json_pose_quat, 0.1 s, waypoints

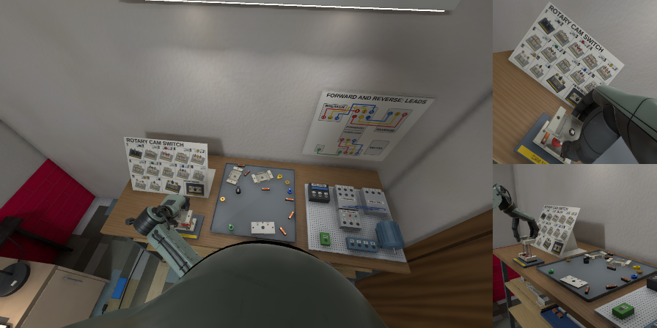R 397 387 122, 0 0 -100, 100 9 -1, 51, tips 20 22 149, 27 92 150, 5 92 150, -16 86 145. Base. Camera 103 16 953, 60 13 -79, 21 -98 0
{"arm": {"position": [0.397, 0.387, 0.122], "rotation": [0.000, -0.674, -0.739, 0.003], "gripper": 0.051, "thumb": [0.020, 0.022, 0.149], "index": [0.027, 0.092, 0.150], "middle": [0.005, 0.092, 0.150], "ring": [-0.016, 0.086, 0.145]}, "base": [0.000, 0.000, 0.000]}

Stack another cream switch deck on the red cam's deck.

{"arm": {"position": [0.397, 0.387, 0.121], "rotation": [0.000, -0.674, -0.739, 0.005], "gripper": 0.036, "thumb": [0.021, 0.036, 0.146], "index": [0.027, 0.083, 0.149], "middle": [0.005, 0.086, 0.149]}, "base": [0.001, 0.000, 0.000]}
